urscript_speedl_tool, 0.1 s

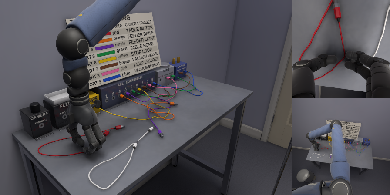R -207 491 658, 0 100 1, 80 1 -60, 20, tips 0 -22 158, 15 21 160, -15 20 160. Camera 505, 0 41 91, 100 0 0

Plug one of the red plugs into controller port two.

speedl(in_tool([0.002, -0.020, -0.032, 0.00, 0.00, 0.00]), a=5)
rq_move(222)
set_thumb([0.000, 0.000, 0.000])
set_index([0.000, 0.000, 0.000])
set_middle([0.000, 0.000, 0.000])
